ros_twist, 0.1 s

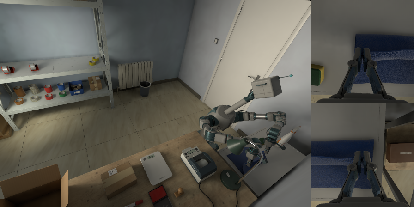R 611 -115 900, 27 6 -96, 20 -98 -1, 3. L 553 143 899, 26 5 -96, 20 -98 0, 3. Base. Camera 936 -1110 1941, -73 27 -63, 27 96 9

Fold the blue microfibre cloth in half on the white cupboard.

right_twist: {linear: {x: -0.178, y: -0.032, z: -0.091}, angular: {x: 0.00, y: 0.00, z: 0.00}}
right_gripper: {position: 0.002}
left_twist: {linear: {x: -0.179, y: -0.032, z: -0.096}, angular: {x: 0.00, y: 0.00, z: 0.00}}
left_gripper: {position: 0.000}
cmd_vel: {linear: {x: 0.000, y: 0.000}, angular: {z: 0.00}}
